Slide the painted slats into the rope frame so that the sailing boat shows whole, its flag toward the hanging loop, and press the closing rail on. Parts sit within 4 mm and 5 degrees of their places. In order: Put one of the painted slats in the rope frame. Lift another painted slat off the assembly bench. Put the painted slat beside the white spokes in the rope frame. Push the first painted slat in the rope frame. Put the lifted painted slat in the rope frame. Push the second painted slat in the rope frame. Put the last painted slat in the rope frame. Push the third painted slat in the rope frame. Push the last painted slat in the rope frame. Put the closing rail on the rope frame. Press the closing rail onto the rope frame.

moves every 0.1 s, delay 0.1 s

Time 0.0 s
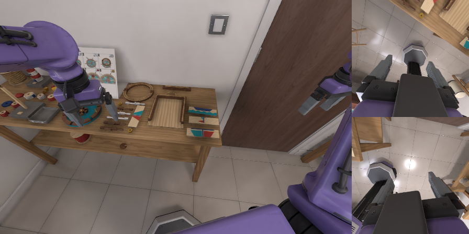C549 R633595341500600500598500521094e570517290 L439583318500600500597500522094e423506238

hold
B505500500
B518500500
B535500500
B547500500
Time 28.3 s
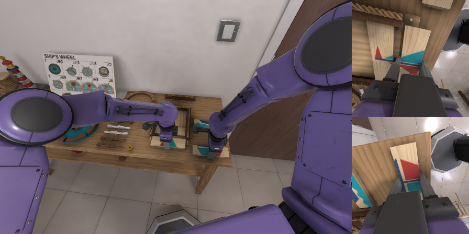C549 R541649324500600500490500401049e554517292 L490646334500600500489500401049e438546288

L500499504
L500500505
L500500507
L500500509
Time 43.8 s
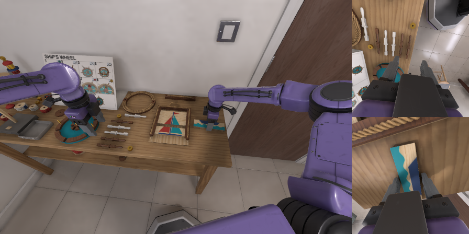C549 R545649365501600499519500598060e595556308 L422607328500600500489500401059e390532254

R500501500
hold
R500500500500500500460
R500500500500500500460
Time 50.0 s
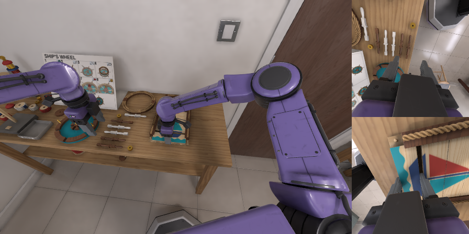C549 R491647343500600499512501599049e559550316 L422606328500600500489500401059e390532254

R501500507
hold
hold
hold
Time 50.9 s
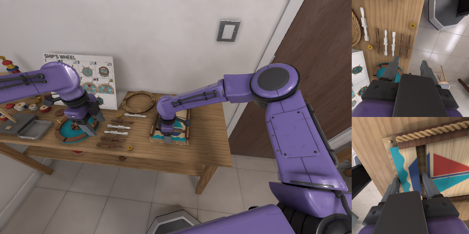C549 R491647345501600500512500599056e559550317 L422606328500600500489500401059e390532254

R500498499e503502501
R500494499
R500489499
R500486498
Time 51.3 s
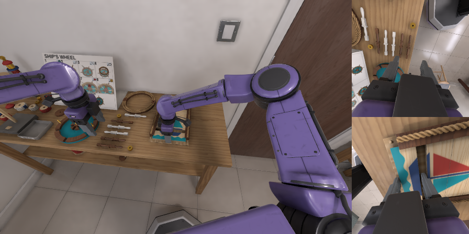C549 R491646345500600500512500599057e559551317 L422606328500600500489500401059e390532254

R500486495500500500495
R499489490
R498492484500500500494
R498495478
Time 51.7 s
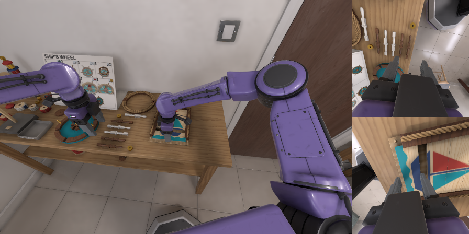C549 R491642343500600500512500599045e560548316 L422606328500600500489500401059e390532254

R497498472500500500496
R497500469e500492496
R497504471
R498507475
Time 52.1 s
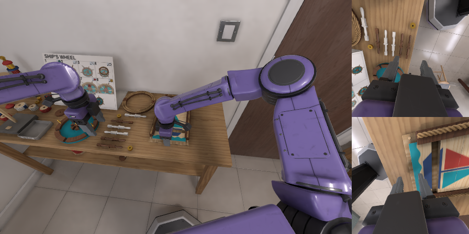C549 R490641334500600500513500599042e560545314 L422606328500600500489500401059e390532254

R499511483
R500514490
R500513496
R500510500
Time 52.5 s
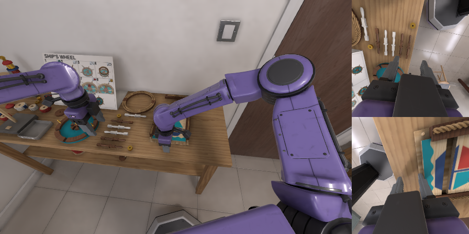C549 R489645329500600500513500599042e559544314 L422606328500600500489500401059e390532254

R500506503
R500503506
R501501508
R501500510
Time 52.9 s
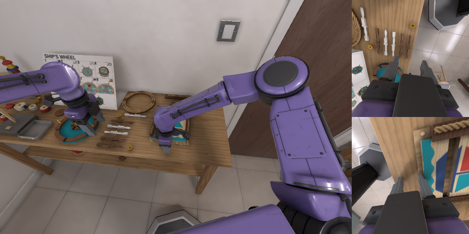C549 R489647330500600500513500599042e558546315 L422606328500600500489500401059e390532254

R501500510
R501500510
R501500509
R501500508
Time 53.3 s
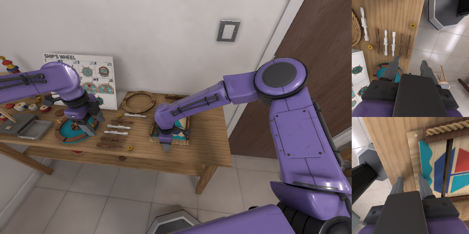C549 R490647333500600500512500599042e558546315 L422606328500600500489500401059e390532254

R501500507
R501500506
R501500504
hold
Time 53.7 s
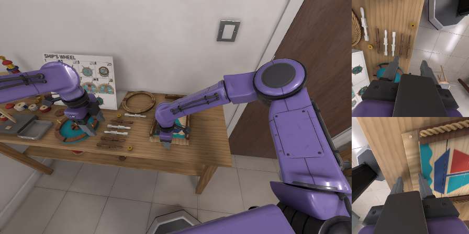C549 R490647335500600500513500599042e559547316 L422606328500600500489500401059e390532254

hold
hold
R500500501
R501500502
hold
hold
R501500502
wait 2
R500498500
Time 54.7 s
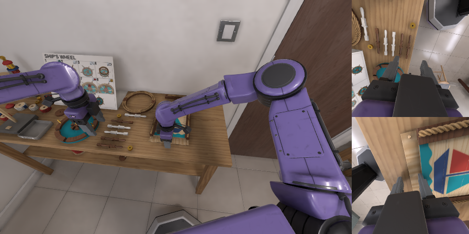C549 R490647336500600499512501599041e559547316 L422606328500600500489500401059e390532254

R500494498
R501488497e506495498
R502483497
R505478500
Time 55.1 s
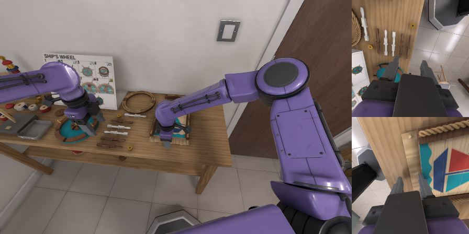C549 R490645335500600500513500599042e559547315 L422606328500600500489500401059e390532254

R507475506500500500503
R511475515
R514476522
R519481528
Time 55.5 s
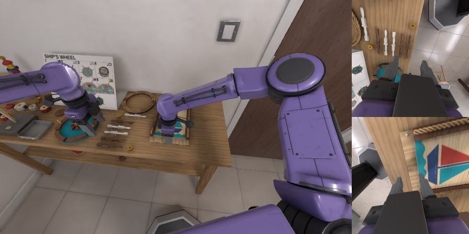C549 R493637338500600500513500599045e563544314 L422606328500600500489500401059e390532254

R522485531500500500504
R524489533e517506501
R524492533
R522495531500501500500
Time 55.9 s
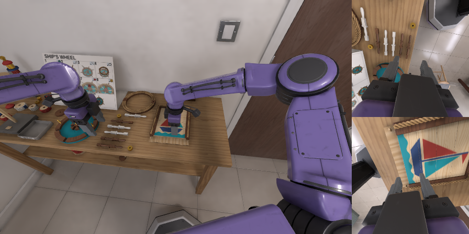C549 R500632347500600500512500599049e568543313 L422606328500600500489500401059e390532254

R520497528500501500505
R517498523
R515498519
R512499515
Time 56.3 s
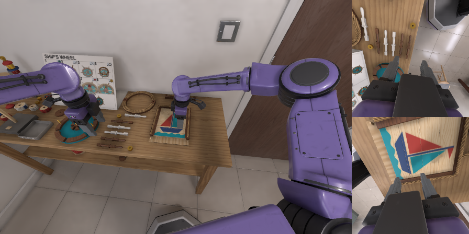C549 R506631356500600499513501599054e572546314 L422607328500600500489500401059e390532254

R509499511
R505500507
R502500504500500500505
hold
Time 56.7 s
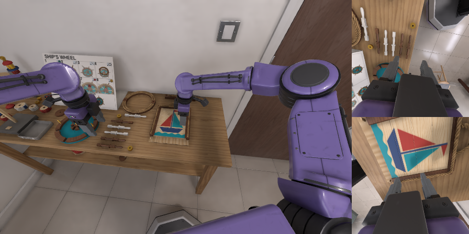C549 R509631360500600499513501599054e573547314 L422607328500600500489500401059e390532254

R500499500500500500497
hold
hold
R500500500
hold
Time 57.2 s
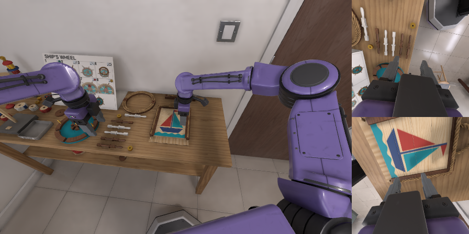C549 R509631360500600499513501599056e573547314 L422607328500600500489500401059e390532254

hold
B504500500
B516500500
B532500500
B546500500
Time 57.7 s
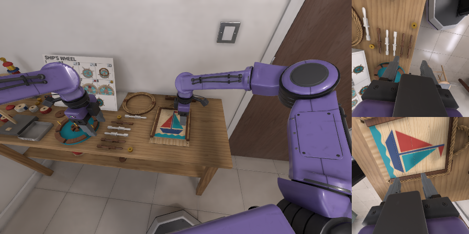C548 R509630361500600500513500599056e573547314 L422606329500600500489500401059e390532254

B555500500
B557500500
B552500500
B540500500
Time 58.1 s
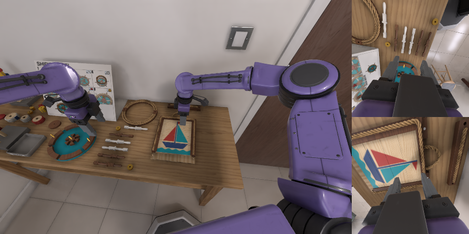C549 R509631360500600499513501599056e574547310 L422607328500600499489499401059e391532250

B524500500
hold
hold
hold
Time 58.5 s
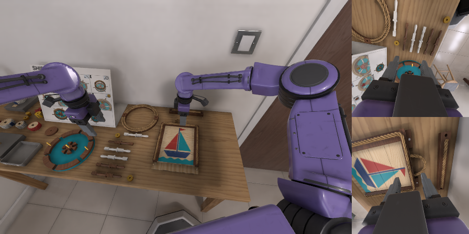C549 R509631360500600499513501599056e573547313 L422607328500600499489499401059e391532253

hold
hold
R500501505
R502500508
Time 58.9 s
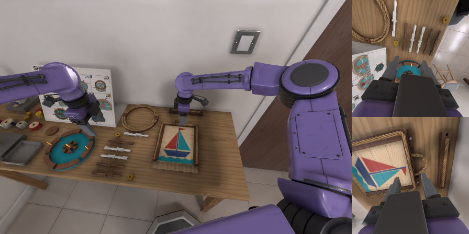C549 R509631360500600499513501599056e573547313 L422607328500600500489500401059e390532254

R503499513
R504499519
R505500525
R506501531
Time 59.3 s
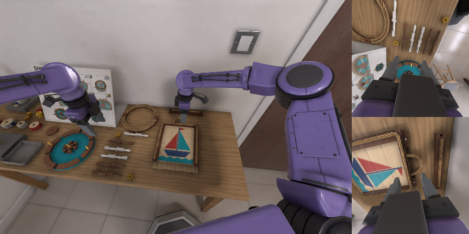C549 R510631365500600499513501599056e572548315 L422607328500600500489500401059e390532254

R507503537
R508506542
R508512541
R507516536
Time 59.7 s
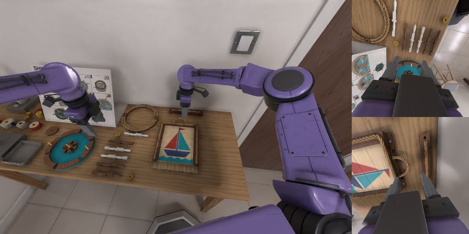C549 R512632377500600499513501599056e568552317 L422607328500600500489500401059e390532254

R506519526
R504519517
R503517509e496516504
R502514505
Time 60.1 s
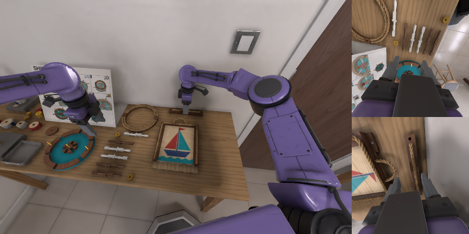C549 R514638385500600499513501599056e562560319 L422607328500600500489500401059e390532254

R501510502
hold
hold
hold
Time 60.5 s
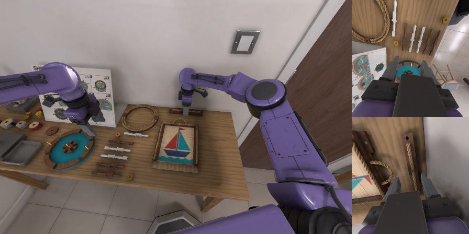C549 R514641386500600499513501599056e562563320 L422607328500600500489500401059e390532254

hold
R500502499
R499505499
R499509499
R499512499
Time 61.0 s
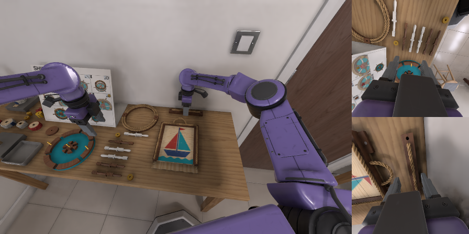C549 R514642386500600499513501599056e562563320 L422607328500600500489500401059e390532254

R500514499
R500514499
R501512499
R501509499
